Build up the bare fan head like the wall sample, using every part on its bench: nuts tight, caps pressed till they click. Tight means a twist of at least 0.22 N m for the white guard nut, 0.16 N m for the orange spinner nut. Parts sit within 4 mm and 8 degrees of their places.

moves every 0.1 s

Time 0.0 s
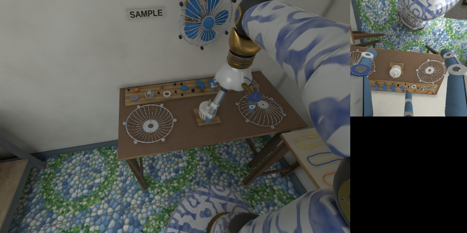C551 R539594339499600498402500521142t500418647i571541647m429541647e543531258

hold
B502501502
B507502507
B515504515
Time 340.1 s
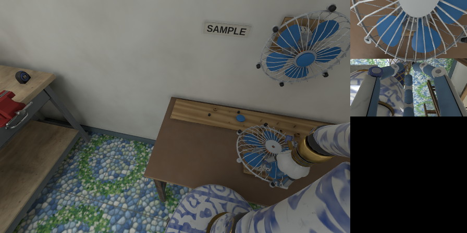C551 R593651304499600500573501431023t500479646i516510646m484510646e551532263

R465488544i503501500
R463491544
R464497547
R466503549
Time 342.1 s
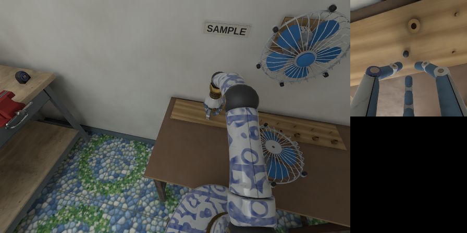C551 R553686407501600499555499417032t500476647i521512646m480512647e547586334

R501507514
hold
hold
hold
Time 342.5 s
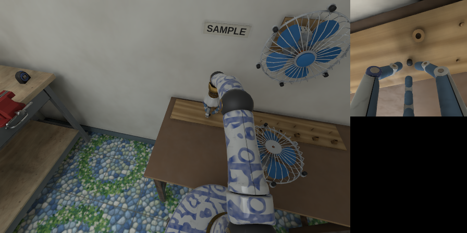C551 R553688410502600501555499417032t500476647i521512646m480512647e546591336

R501503499
R502507499
R502509499
R502509500
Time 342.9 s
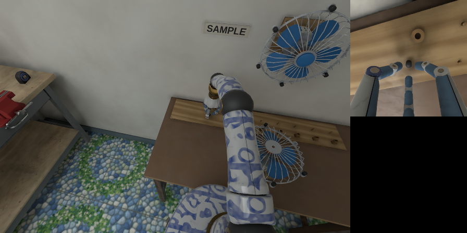C551 R553690410502600501555500417032t500476647i521512646m480512647e547592336

R501508500
R501507500
R500504500
hold
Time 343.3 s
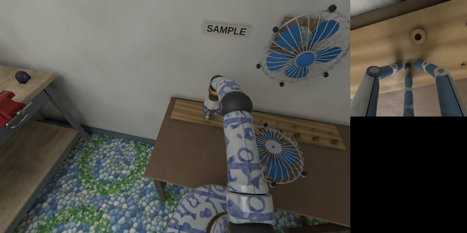C551 R554693410502600501555500417032t500476647i521512646m480512646e547593337

hold
Rt500505500i495498500m504497500
Ri491495500m508495500
Rt500505500i496498500m504497500
Rt500505500i495497500m504497500
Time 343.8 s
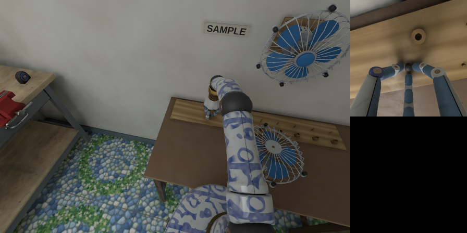C551 R554693410502600501555500417020t500481647i515509647m485509647e547593337

Rt500505500m503498500
Rt500502499i497498499m503498499
Rt500503498i494496497m506497497
hold
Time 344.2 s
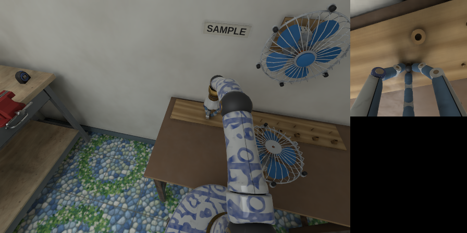C551 R554693410502600501555500417016t500484647i514508647m487507646e547593337

Rt500505498i494496497m505498498
hold
Ri496495498
Rt500503499i498495499m499500501
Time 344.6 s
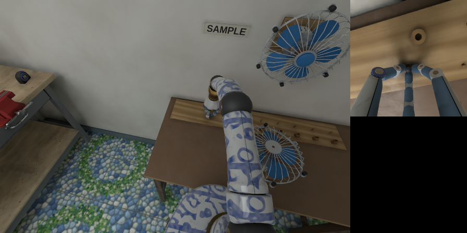C551 R554693410502600501555500417010t500484646i511509646m492505644e547593337

Ri499495499
hold
Ri498495498
R501493496500501500500
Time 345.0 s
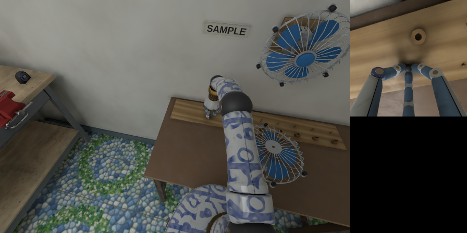C551 R554693410502600501555500417011t500484646i512508646m491505645e547593337

R502482490500502500500
R502474478500506500500
R503472463500511500500
R504472451500514500500
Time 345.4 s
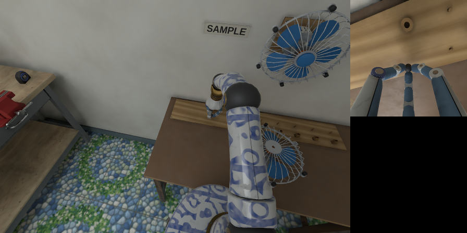C551 R554686403502600501550500413011t500484646i512508646m491505645e546578331

R505471445499515499500
R506471443499515499500e497450463
R504471443499516499500e497455460
R504471444499516499500t500504498i497494498m501500499
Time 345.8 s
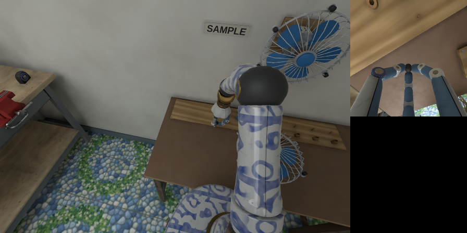C551 R557672377504600502527501404011t500484646i512508646m491505645e544556315

R505471444499516499500m501499499
R506472444499516499500t500505498
R506474444499516499500
R508477444499516499500t500504499i496494497
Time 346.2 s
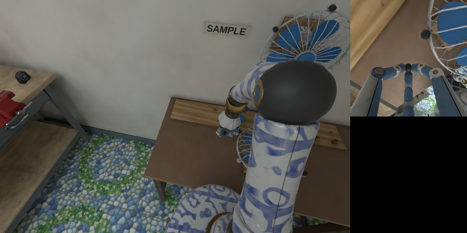C551 R559660353505600502503502400011t500484646i513508647m492504644e543541294

R511481445499516500500
R515488448498515500500
R518495450498513499500
R516502460499510499500e493494479
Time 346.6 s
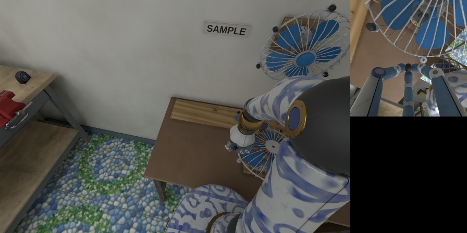C551 R565654330506600501482502402011t500484647i512507646m492504644e543533275

R510509477e493499498
R506511492499502500500
R503507498
hold
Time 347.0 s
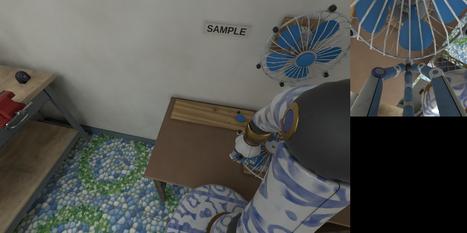C551 R568658324505600500477502403011t500484647i512507646m492504644e541534275

hold
R500500501499500499500
hold
R500500500500500500500
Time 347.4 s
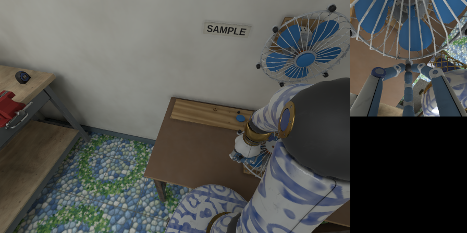C551 R568658324506600500477501403011t500484647i512507646m492504644e540534276

hold
hold
R500502500501500501500
R501504499
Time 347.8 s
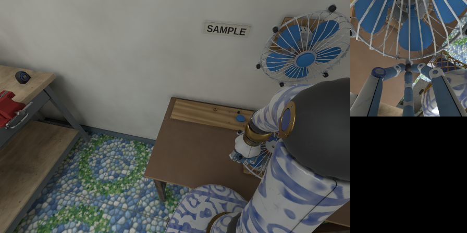C551 R568659324506600500477502403011t500484647i512507646m492504644e541534276

R501504499501500501500
R500504500
R500504500
R500504500
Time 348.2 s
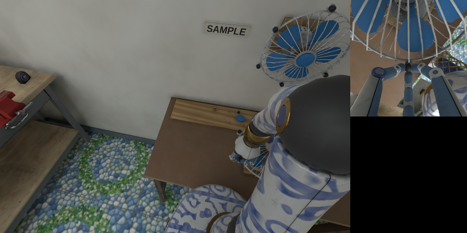C551 R568661324505600501477502403011t500484647i512507646m492504644e540534278

R500503500i497494498
Ri498495498
Ri498496499m499501501
hold
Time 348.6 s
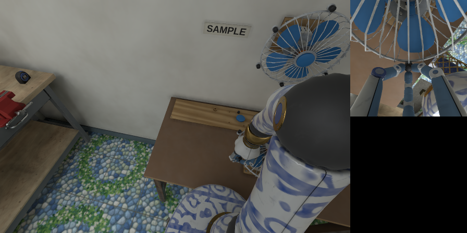C551 R568661324505600501477502403011t500484647i513507647m492504644e540534279

Rt500503499i498497499
R501499500t500501499i499499499m500500499
Rt500499500i500500499
Rt500498500i501500499m499500499
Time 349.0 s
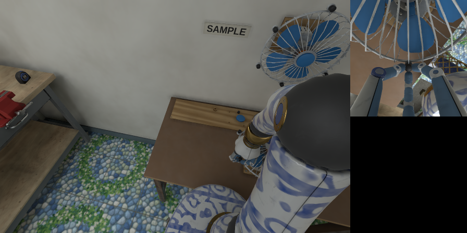C551 R568661324505600501477502403012t500483647i514508647m492505644e540534279

Rt500498500i502500500m498501500
Rt500497500i502501500m497502501
Rt500496500i504502500m496502501
Rt500497500m495503501
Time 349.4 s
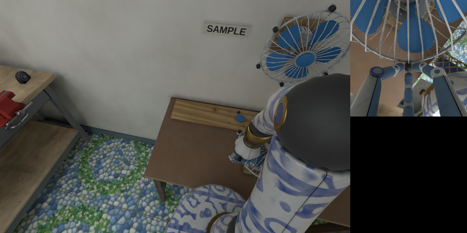C551 R568661324505600501477502403018t500480647i516509647m489506644e540534279

Rt500499500m495503502
Rm495503502
hold
R500497500
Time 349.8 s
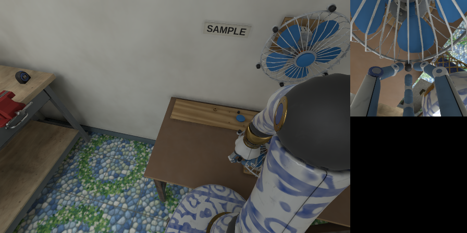C551 R568661324505600501477502403024t500479647i518510646m484509646e540534279

R501493500m498501500
R504490500499500501500
R506489501499500502500m499501500
R504493501
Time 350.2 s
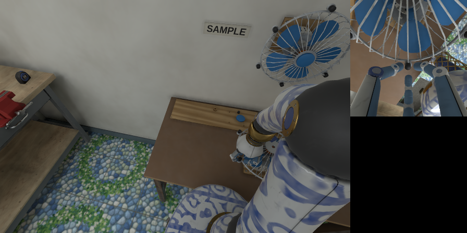C551 R570658324504600501477501403026t500479647i518510647m482510646e542534276

hold
hold
hold
R500500501t500503500i498499500m502499500
R500500502t500505500i496498500m504498500
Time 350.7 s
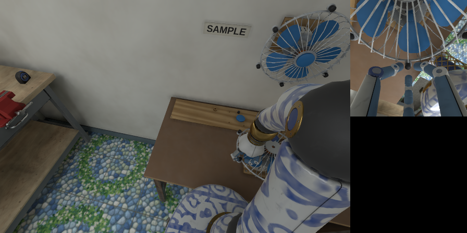C551 R570657324503600500477501403025t500479647i518510646m482510646e542534275

Rt500505500i496498500
Rt500505500i496498500m504498500
R500503500t500505500i496498500m504498500
R500505500t500505500i496498500m504498500
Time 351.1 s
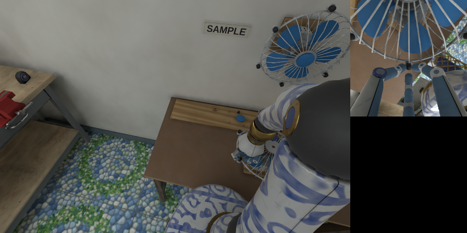C551 R570658325503600500477501403014t500486647i514508647m487508646e541534276

R501507500t500505500i496498500m504498500
R500507500t500505500i495497500m504497500
R499507500t500505500m504497500
R499506500t500501499i499499499m501499499
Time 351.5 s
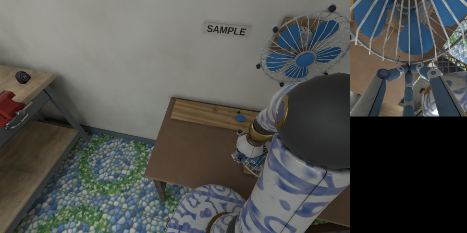C551 R570660325503600501477501403006t500491647i510506647m490506647e541535279

R500506500t500506496i493496495m507496496
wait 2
Rt500505498m506496497
hold
R500507499
R500509499
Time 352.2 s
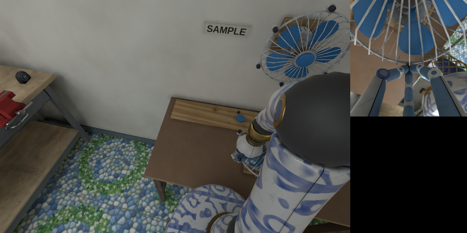C551 R570660325503600501476501403005t500491646i510506646m490506646e541535280

hold
R500509499
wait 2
R500497499t500502499i497498499m503498499
R501486500500499500500t500499500i501500500m501500500
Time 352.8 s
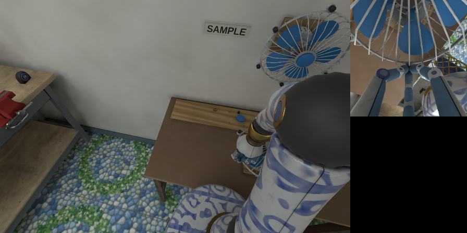C551 R570659325503600500477501403003t500492646i509505645m491506645e541534279

R501480505501494500500i502501500m498501500
R499480512502486499500t500492501i506503501m494503501
R497487525504471498500t500487501i510506501m489506501
R496495536505457496500t500487501i510506501m489506501
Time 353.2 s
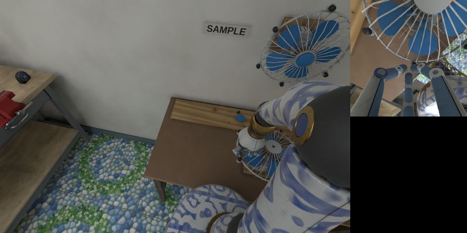C551 R570653329504600503492504400010t500488646i511507646m488507646e542533274

R495501543505450495500m493504501
R494505546503448495500t500496500
R494508546501447495500
R494510545498446495500
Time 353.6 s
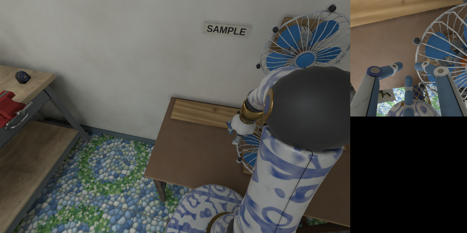C551 R567654350505599512569505427031t500477647i520512646m480512647e540537287

R495512543496446496500i501500500
R497515541495447497500
R501518541495447498500
R505520541496447498500
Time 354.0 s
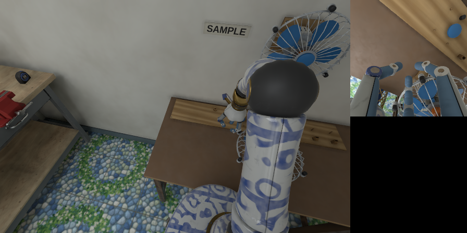C551 R566660368502600506600498498031t500476647i521512646m480512647e543547304

R510523541498447498500
R513524540500446498500
R515522538502446498500
R516519537503447497500
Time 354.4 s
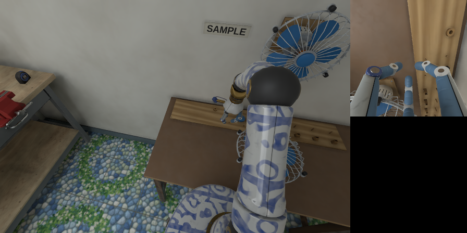C551 R570670385501600505571496570032t500476647i521512646m480512647e552559318

R517517536505448496500
R519517535506448495500
R522517534506448493500
R525517534506448491500
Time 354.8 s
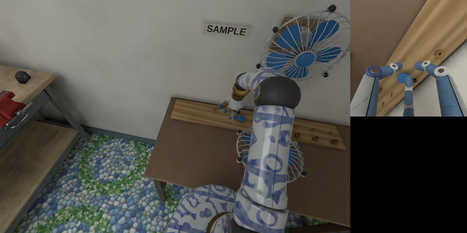C551 R578677400502599512502488599032t500476647i521512646m480512647e562571325

R529518532505448491500
R533519530504449490500
R536519528503451490500
R536517525502456490500
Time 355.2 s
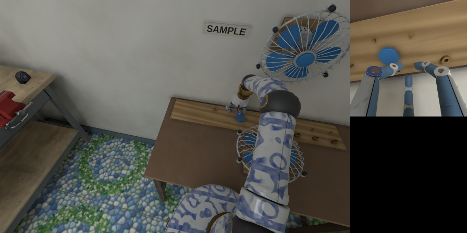C551 R589684411503598518439487578032t500476647i521512646m480512647e574587329

R530513519501467492500
R520508512500479495500
R510504506500489497500
hold
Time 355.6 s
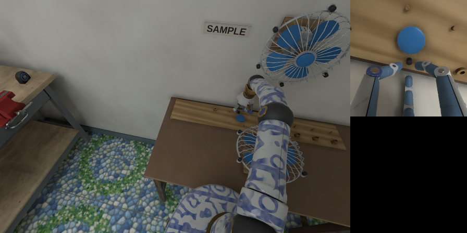C551 R600688418503598519410494544031t500476647i521512646m480512647e578600331

R501500501m499500500
Rm498500500
hold
R499501500500501500500m497500500
